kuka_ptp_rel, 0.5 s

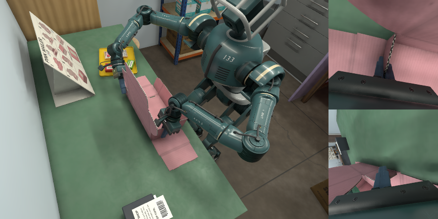R joints 87 62 -96 97 -53 49 -158, 506 -191 44, 19 72 -67, 0 -68 -73, 0. L joints 89 36 -92 111 75 -83 71, 461 107 17, 25 -2 -97, -8 -100 0, 2. Torso joints 261. Base. Camera 767 487 823, -38 -49 -79, -84 54 7

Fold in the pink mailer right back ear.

R: PTP_REL {A1 1.49, A2 5.88, A3 -1.47, A4 12.15, A5 -8.44, A6 -5.49, A7 6.28}
L: GRIP(0.4)
